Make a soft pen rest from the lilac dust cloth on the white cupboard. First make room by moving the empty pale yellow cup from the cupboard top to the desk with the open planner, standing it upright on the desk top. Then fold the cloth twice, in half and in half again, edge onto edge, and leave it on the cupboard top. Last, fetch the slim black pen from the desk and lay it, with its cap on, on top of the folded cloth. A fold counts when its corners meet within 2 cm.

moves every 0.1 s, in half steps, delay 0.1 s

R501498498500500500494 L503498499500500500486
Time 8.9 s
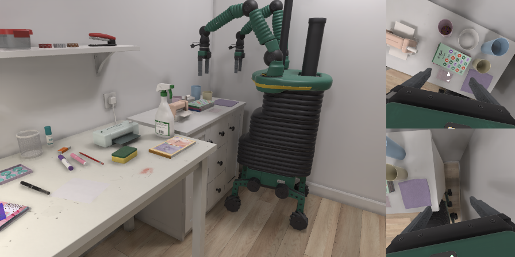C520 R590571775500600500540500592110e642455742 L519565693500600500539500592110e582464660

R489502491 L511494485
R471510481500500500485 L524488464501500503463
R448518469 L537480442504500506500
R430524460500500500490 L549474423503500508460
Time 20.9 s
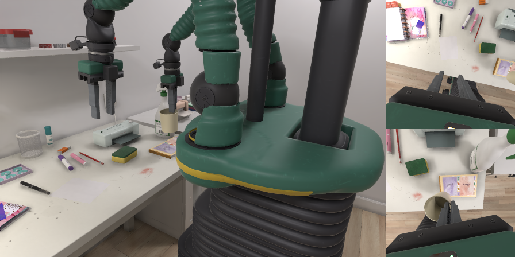C520 R480577507500600500537500593005e538460486 L438557424492600505553500585040e508453392

hold
hold
hold
R485504485500494500500 L485514505
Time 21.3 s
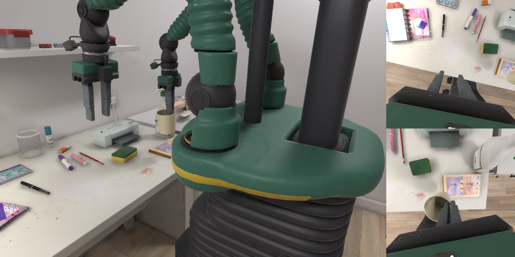C520 R479577504500600500537500593005e536460484 L436557421492600505553500585040e506453389

R462512460500486500500 L459534505501498503500
R440520440500480500500 L437552506501496503500
R428524433500478500500 L424562510503494503500
R426526428499474502500 L419566512503494503500
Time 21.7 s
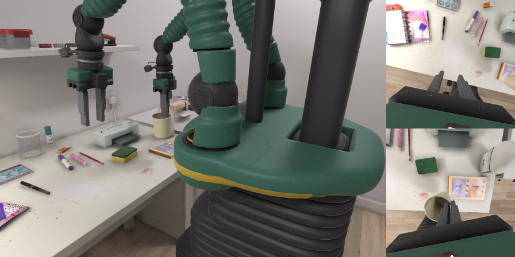C520 R472580498501600500529500596005e530462483 L429563423491599505552500585040e497455393

R426526428501474503500 L420566514502494505500
R426526428501474503500 L420566514501494507500
R426526428499474502500 L422566515503494508500
R428526429499474502500 L420566514504496506500
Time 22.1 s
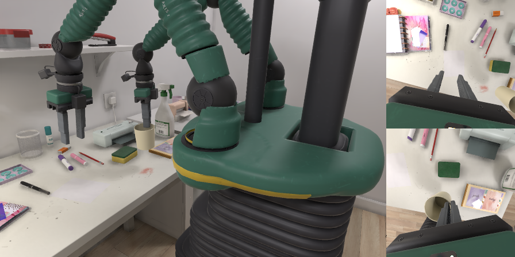C520 R456586482501600501510499599005e517470480 L412578426489599506548500587040e478462401

R429530431499476502500 L420566514502496505500
R443546444499480502500 L420566514502494505500
R460560461498486504500 L422566515503494508500
R482558482498492504500 L422564515503494508500
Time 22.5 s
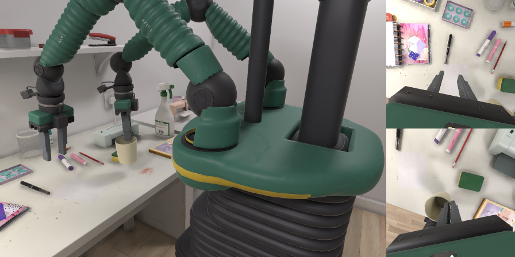C520 R441594468501600501493499600005e505481476 L394593428486599507545500589040e462475406

R495546496 L427560515
R503532503 L440548514502496505500
R504520502 L459534511
R504508502 L479514504
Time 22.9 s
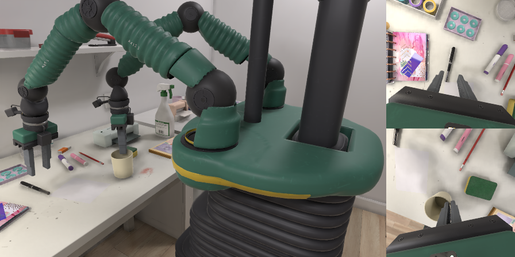C520 R438605466500600500490500599005e500488475 L379607431483598508542500591040e450490409

hold
hold
hold
R504500500503500499535
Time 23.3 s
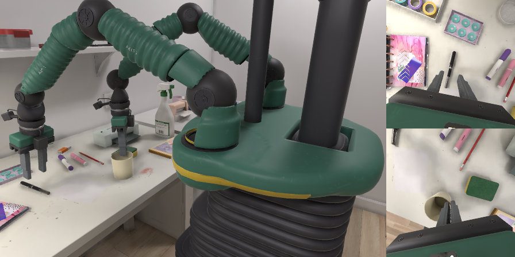C520 R438606466500600500490500599005e499489475 L376609432482598508542500591040e448493409

hold
L502496501
hold
hold
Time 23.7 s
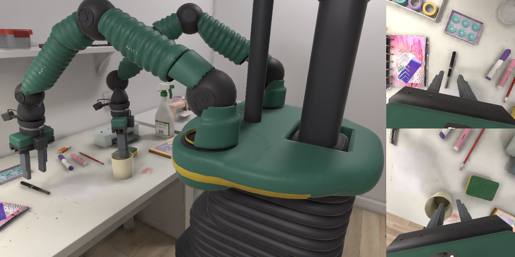C520 R439607465500600501490499599041e499489474 L376609432482598508542500591040e448493409

hold
R502494501 L502500501
R502480501 L500518504500498500500
R502462501 L498538506
R502444501 L498550506
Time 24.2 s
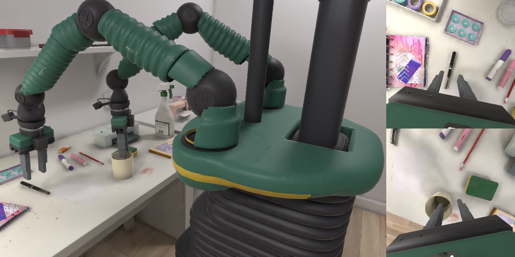C520 R439605466500600501490499599040e500488474 L376610432482598508541500591040e447494410

R502436501 L498546504
R502442501 L502534501
R504458502 L502522501
R504478502 L502510501
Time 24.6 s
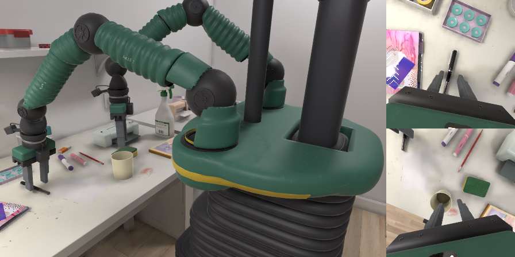C520 R438594465500600501490499599040e504482474 L375621433482598508541500591040e444502411

hold
hold
hold
R504496500
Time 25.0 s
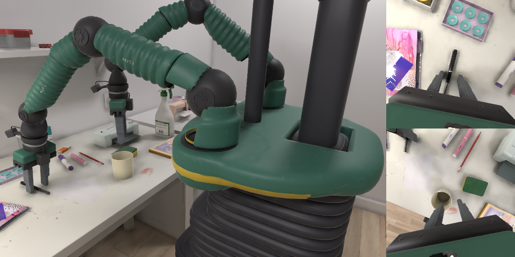C520 R438591466500600501490499599040e505481475 L375622433482598508541500591040e444503411

hold
L504496500500498500460
hold
L502496501
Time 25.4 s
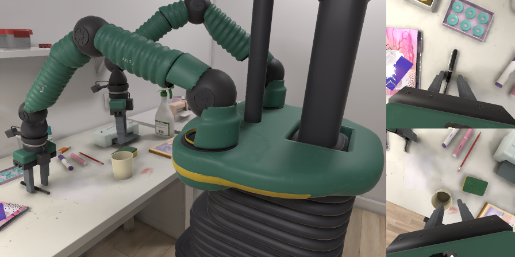C520 R439591465500600501490499599040e505481474 L375622433482598508540500592031e444503411

hold
hold
hold
R507484505 L504482500
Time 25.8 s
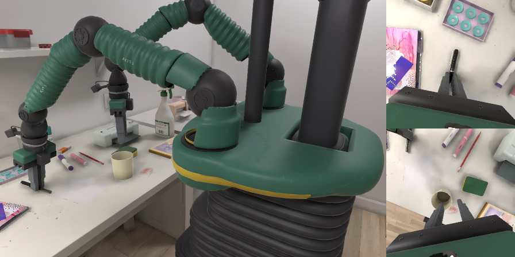C520 R439591465500600501490499599040e505481474 L375622433482598508540500592010e444503411

R513458510499504502500 L504456500
R526432520 L512426498499502502500
R542414530498498499500 L524404495
R551416539498486499497 L540400487500502500500
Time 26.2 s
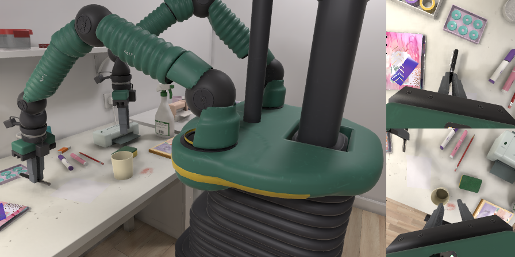C520 R442582468499600500491500600040e510476475 L376612432481598508541500591010e447497410

R555434545500474500500 L559406479501504498500
R553458544501466498500 L572418474499506497500
R550472541499462497500 L581426471499506497500
R547482539499462497500 L584430470499506497500
